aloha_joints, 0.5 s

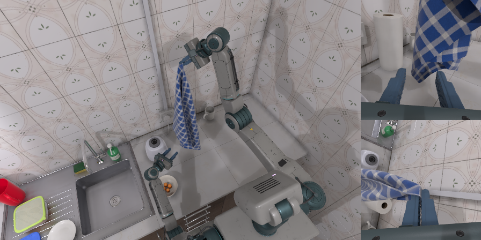R joints 107 -12 53 25 -113 -82, 710 -11 1678, 56 48 -68, 67 22 71, 2. L joints 20 8 95 73 -68 -58, 672 123 1072, 50 -84 -20, -86 -51 -1, 43. Torso joints 857. Camera -10 277 2236, 60 -20 -77, -41 -91 -8
[0.352, 0.144, 1.653, 1.278, -1.179, -1.006, 0.39, 1.861, -0.203, 0.933, 0.443, -1.969, -1.438, 0.02, 0.857]

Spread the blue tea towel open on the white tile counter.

[0.237, 0.117, 1.787, 1.201, -1.017, -0.941, 0.34, 1.861, -0.209, 0.937, 0.407, -1.969, -1.182, 0.00, 0.857]
